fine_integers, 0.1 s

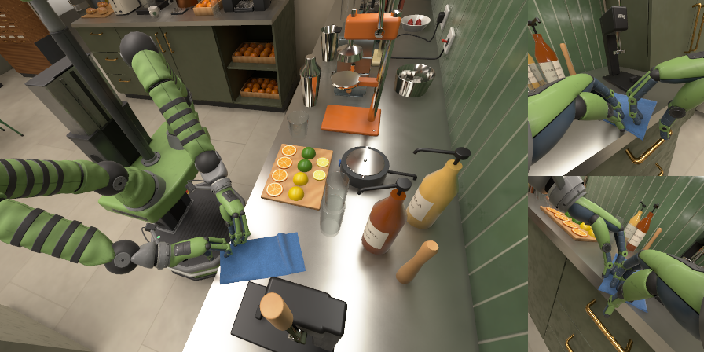R 510 -353 7, 26 24 -94, 83 44 34, 39, tips 15 14 147, 23 68 144, 6 68 144. L 549 -298 19, 15 -53 -84, -89 29 -34, 5, tips 16 -31 146, 23 -51 144, 6 -51 144. Camera 828 -546 707, -30 56 -77, 94 32 -14
51021,-35257,667,15205,25752,5208,3931,1500,1377,14659,2307,6811,14377,617,6805,14364,54921,-29813,1926,15776,-23745,8128,488,1583,-3127,14618,2294,-5113,14364,596,-5117,14385

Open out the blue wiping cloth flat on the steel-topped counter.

51096,-35708,560,15235,25770,5185,3902,1514,1393,14660,2303,6750,14372,617,6738,14397,54871,-29840,1578,15783,-23768,8081,564,1519,-3055,14628,2264,-5153,14425,594,-5109,14388
